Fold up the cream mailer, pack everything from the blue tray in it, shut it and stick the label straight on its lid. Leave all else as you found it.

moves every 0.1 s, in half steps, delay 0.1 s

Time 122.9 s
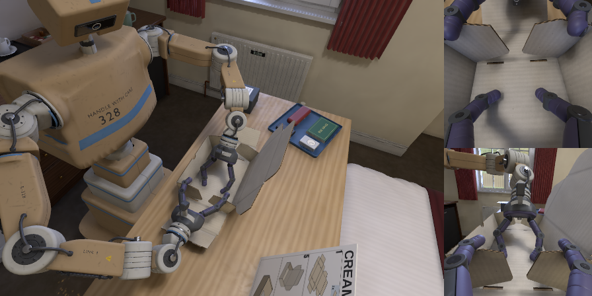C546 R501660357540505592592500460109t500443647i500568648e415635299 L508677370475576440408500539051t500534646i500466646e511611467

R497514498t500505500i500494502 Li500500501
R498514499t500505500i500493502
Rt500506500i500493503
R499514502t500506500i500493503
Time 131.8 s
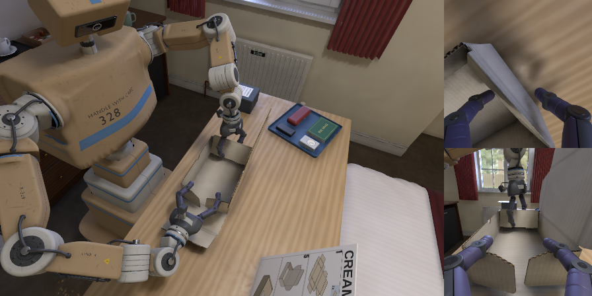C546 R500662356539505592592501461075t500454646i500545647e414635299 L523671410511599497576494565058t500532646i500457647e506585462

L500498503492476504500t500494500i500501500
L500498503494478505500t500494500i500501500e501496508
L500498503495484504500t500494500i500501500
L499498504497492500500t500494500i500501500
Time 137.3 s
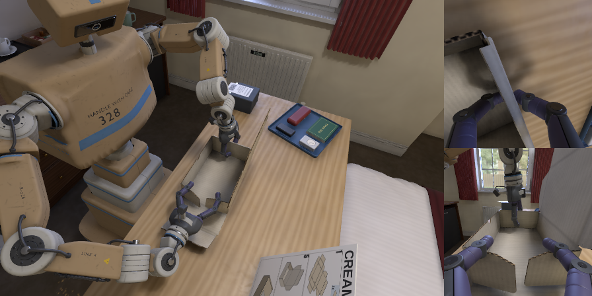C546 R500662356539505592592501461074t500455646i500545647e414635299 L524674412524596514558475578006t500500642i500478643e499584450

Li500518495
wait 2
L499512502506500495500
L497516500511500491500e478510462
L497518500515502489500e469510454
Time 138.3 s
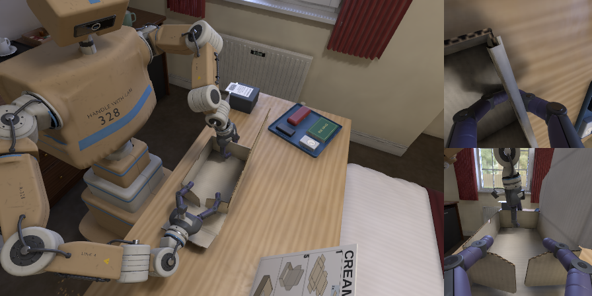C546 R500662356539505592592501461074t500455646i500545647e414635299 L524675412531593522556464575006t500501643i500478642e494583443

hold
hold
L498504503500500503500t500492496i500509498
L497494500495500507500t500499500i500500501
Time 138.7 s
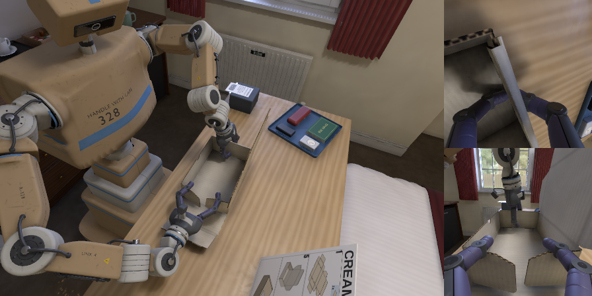C546 R500662356539505592592501461074t500455646i500545647e414635299 L524675412530593521556465575006t500501643i500479642e494583443

L498486499486504512500t500502500i500498500
L500478497478506517500t500504500i500496500
L498474499473506520500t500517500i500489501
L497474500474508523500t500536500i500473502
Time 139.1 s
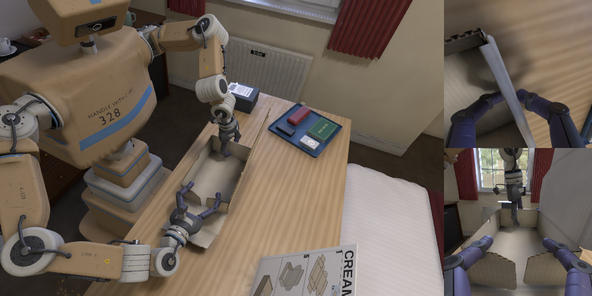C546 R500662356539505592592501460074t500454646i500545647e414635299 L524672411522597510560478577015t500506644i500474643e498581450

L498482503482506514500t500535501i500469502
Lt500523501i500471500
L499498502499500502500t500507501i500480499
hold
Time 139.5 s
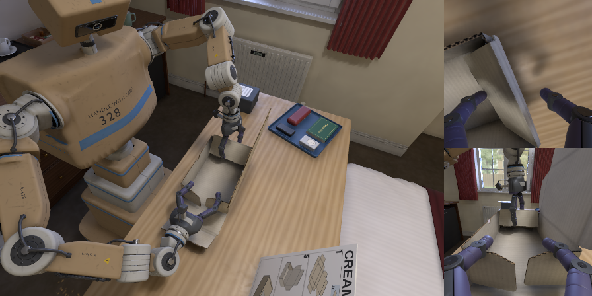C546 R500662356539505592592501460075t500454646i500545647e414635299 L523669410513599500564492577087t500542646i500439645e502579460

Li500497500
Li500503500
Li500511502
Li500516502
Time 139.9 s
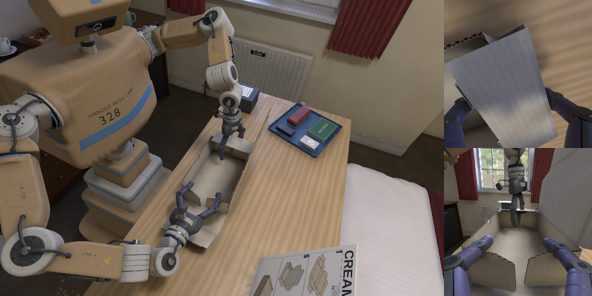C546 R500662356539505592592501461075t500454646i500545647e414635299 L523669410513599500564492577087t500542646i500438645e502579460

Li500517501
Li500516500
Li500510500
hold
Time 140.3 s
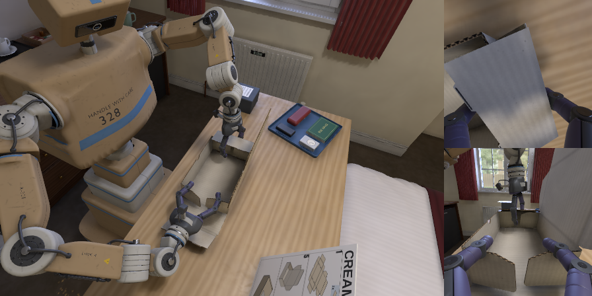C546 R500662356539505592592501460075t500454646i500545647e414635299 L523669410513599500564492577068t500542646i500457646e502579460

Lt500499500
Lt500504500i500496500
L499492502495502504500t500516500i500485500
L500486503489504509500t500519499
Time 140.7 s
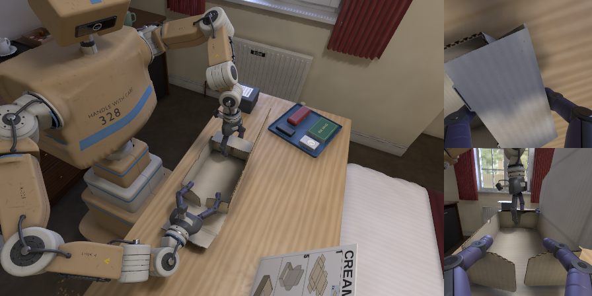C546 R500662356539505592592501461075t500454646i500545647e414635299 L523669410512599499564493576076t500547646i500454647e503579461

L502478504482504512500t500511500
L501474508476500513500t500502500
L499470512470496515500t500498500i500499500
L497470515463494518500t500498500
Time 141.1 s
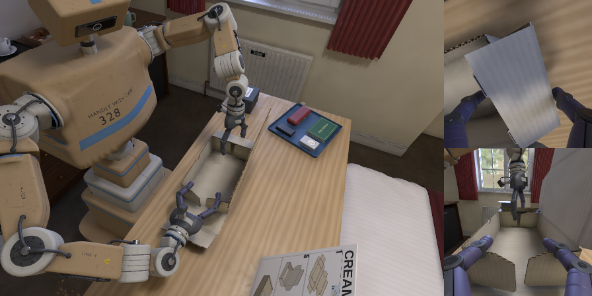C546 R500662356539505592592501460075t500454646i500545647e414635299 L523664411503598483564511576097t500558646i500444647e507579474

L500470517462498519500
L506472519462506519500
L512482521465528512500e507526576
L515494523466552500500e504526557
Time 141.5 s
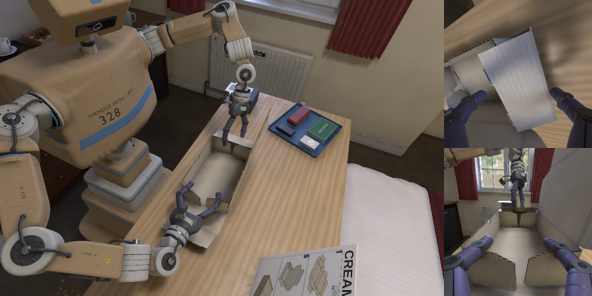C546 R500662357539505592592501460075t500454646i500545647e414635299 L524658413490590458566538565096t500557646i500444647e510583494

L512500518475544494500e501518533
L505500511488522496500
hold
hold
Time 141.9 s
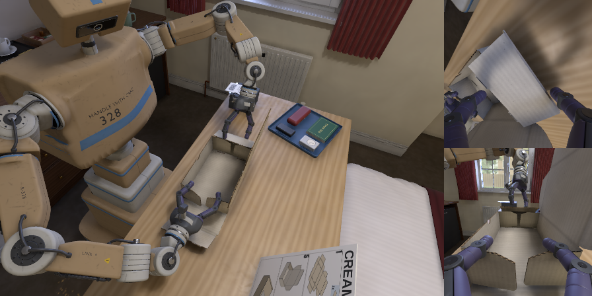C546 R500662357539505592592501460075t500454646i500545647e414635299 L526658416483585451579542545096t500557646i500444647e510586498

hold
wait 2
L497500498
hold
hold
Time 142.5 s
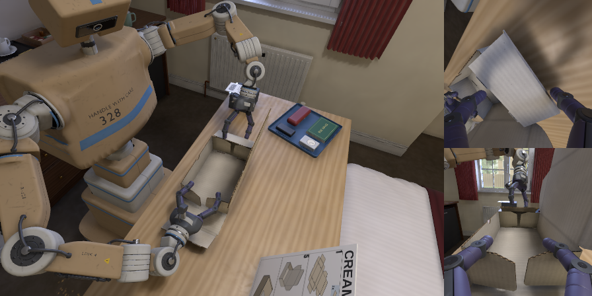C546 R500662357539505592592501460075t500454646i500545647e414635299 L525659415483585451578542546096t500557646i500444647e510586498

hold
L494500501497486508500t500491500i500509500
L490504500494476515500t500489500i500512500
L490506497494484513500t500490500i500512500
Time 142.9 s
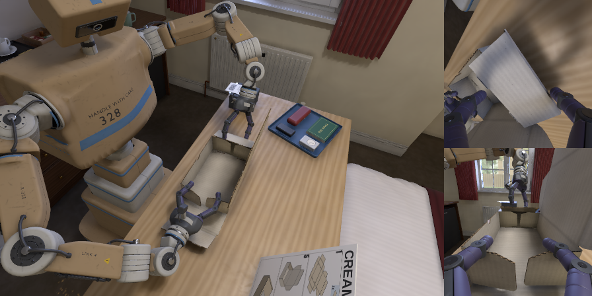C546 R500662357539505592592501461075t500454646i500545647e414635299 L525659415483584449574545550088t500552646i500448647e510588501

L493506493495500504500t500499500i500505500
L499502484495516494500t500508500i500505500
L501500481496528485500t500504500i500505500
L501500481499532480500t500492500i500517498
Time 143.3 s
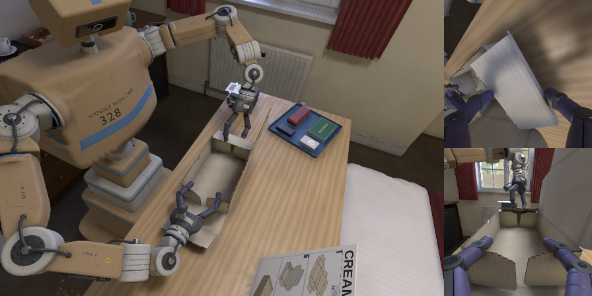C546 R500662357539505592592501460075t500454646i500545647e414635299 L524660413480582446575548546079t500552646i500457647e511589498

L499500480503530475500t500476498i500531493
L497500480506522470500t500473497i500534490
L492504480509514467500t500486498i500517495
L490506483513502465500t500486498i500512499
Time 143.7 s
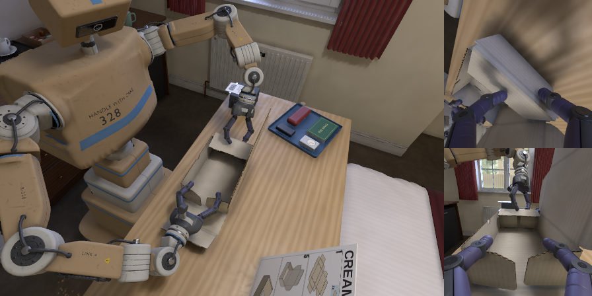C546 R500662357539505592592501461075t500454646i500545647e414635299 L525661410484586451588534532035t500534645i500482642e511586493

L489508485515494464500t500492499i500502503
L490512490517494466500t500495500i500500503
L490514490519498467500t500498500i500497502
L490520493525502476500t500500501i500496502e483476427
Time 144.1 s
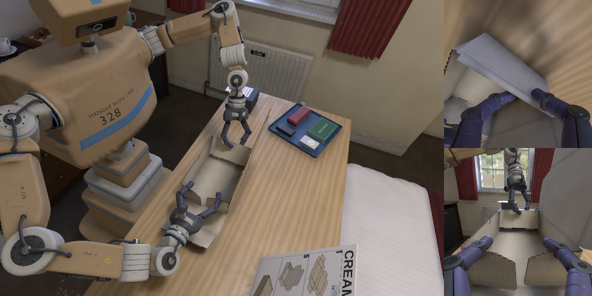C546 R500662357539505592592501461075t500454646i500545647e414635299 L524663407510592462593505536024t500528645i500487643e508579483

L493524495530504485500t500501501i500496502
L497530498535506495500i500496502
L499530502534512504500t500499500i500497501
L499532504529522508500t500499500i500497501
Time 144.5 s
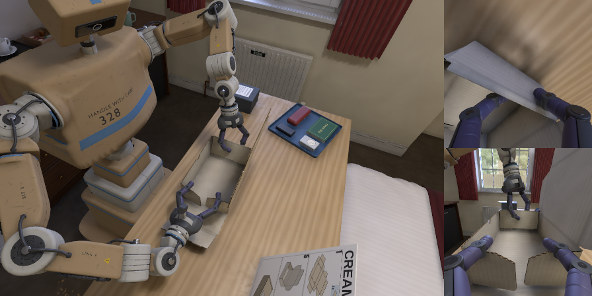C546 R500662357539505592592501461075t500454646i500545647e414635299 L524669407518597482594489532033t500532646i500482645e504577467

L498528506520528507500t500499500i500497501
L498518506509520504500
L498506503503510502500t500499500
Lt500499500
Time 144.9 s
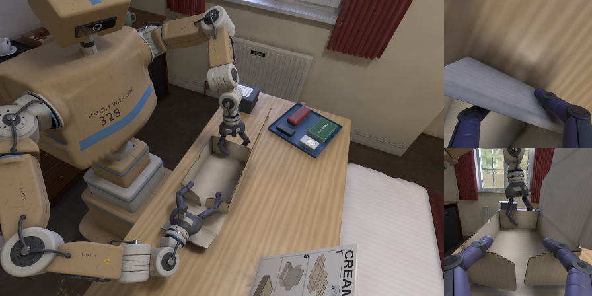C546 R500662356539505592592501460075t500454646i500545647e414635299 L524673409512599492598489516036t500532646i500480646e503579462

Li500499500
L499502502499498502500t500497500i500501500
L499502502500492507500t500489498i500512496
L499502504500486514500t500481495i500523491
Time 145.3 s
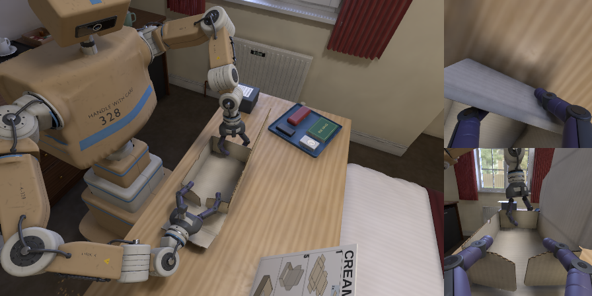C546 R500662356539505592592501460075t500454646i500545647e414635299 L524673409512599492598490517036t500532646i500480646e503580462

L498504506499484519500t500477493i500529487
L500502507499482519500t500479493i500526487
L499502504500474507500t500478492i500527486
L498502503500466497500i500528486
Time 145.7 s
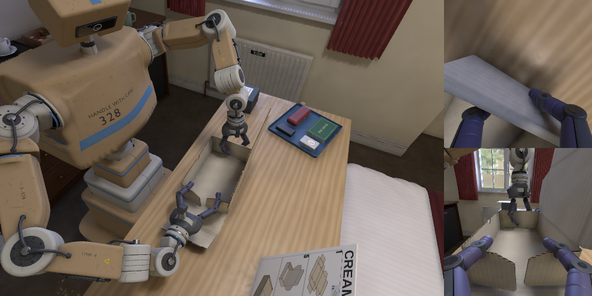C546 R500662356539505592592501460075t500454646i500545647e414635299 L524674409501600493596501529017t500522644i500488644e505582462

L495502504501462491500t500482494
L494502505503462490500t500482493
L497502505504462491500
L497502505504462491500
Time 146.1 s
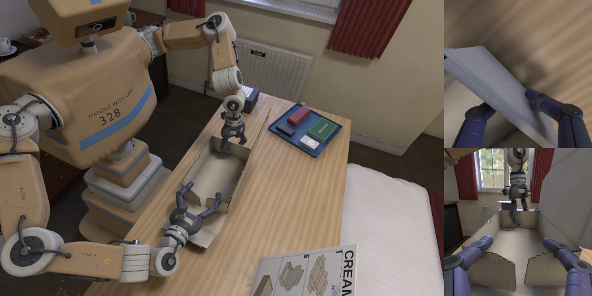C546 R500662356539505592592501460075t500454646i500545647e414635299 L523675409509599495584495554008t500518643i500493642e505583461

L498504506507464490500t500483494i500524488
L497504505508466489500
L497506505512472486500
L497508505516478484500
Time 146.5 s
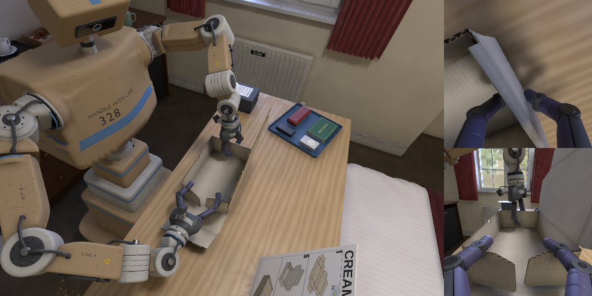C546 R500662356539505592592501460075t500454646i500545647e414635299 L523675409517599502567487573005t500516644i500495642e502584455

L498508506518484486500t500483492
L499510509518488486500
hold
hold
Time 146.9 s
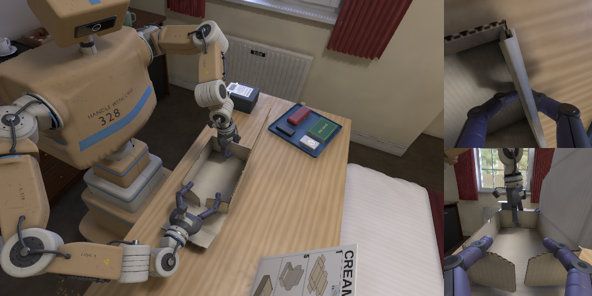C546 R500662356539505592592501460075t500454646i500545647e414635299 L523675408525596514558474578005t500517644i500495642e498585447

L499506512503500500500
hold
L500506507
hold
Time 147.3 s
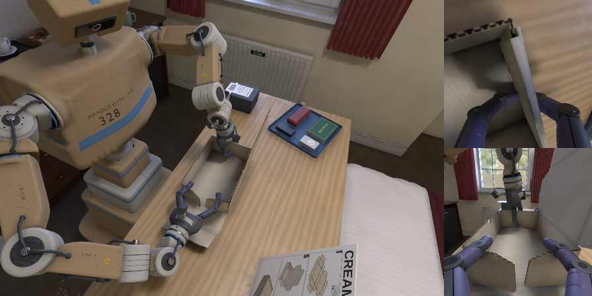C546 R500662357539505592592501460076t500454646i500546647e414635299 L523675409526595516556472578005t500517644i500495642e497586446

R498506503 Li500521489
R500484507492500504500 L500504507497502505500
R506462516483498507500 L499502504489502512500e516494526
R519456545484498506500t500499500 L501502506482500514500
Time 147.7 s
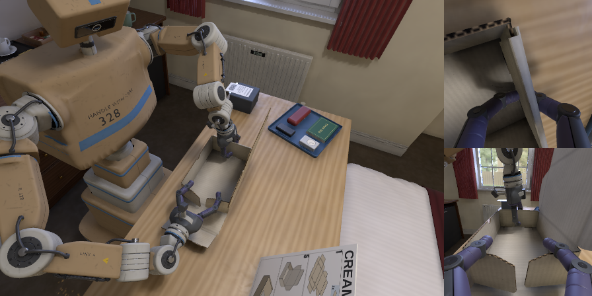C546 R500660357539509591592501460076t500453646i500546647e414634298 L523675409523596514557475578005t500517644i500495642e497585447

R530470572488498504500i500502500 L500502507480500515500
R540488589492500504500t500499500 L500502507478502517500t500481491i500523488
R545494593493500503500 L499502504481502516500
R547496597 L498502503487502511500
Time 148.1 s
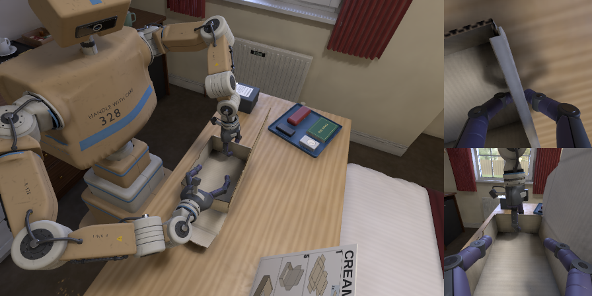C546 R507656371538518591592501461078t500452646i500547647e421631301 L523675409513599500559492581003t500515643i500495643e503584457

R547494597494500501500 L498502503
R545496596e561496556
R541496588496502502500
R537498580497502500500
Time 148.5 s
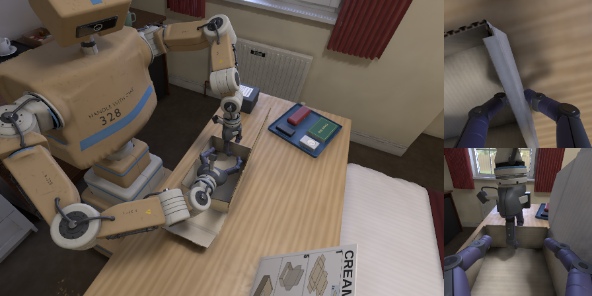C546 R518655393537521590593501462079t500452646i500547647e436631314 L523675409510599496559497581003t500515643i500495643e505584461

R530500572
R524502566 L497502500500500500500
R519500560
R511498537
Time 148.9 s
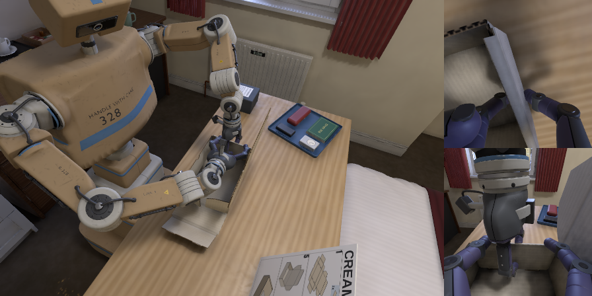C546 R524656407537522590592501462079t500452646i500547647e443631324 L523675409510599497559497581003t500515643i500495643e505584461

hold
R499498502
hold
R497500500
R494506501
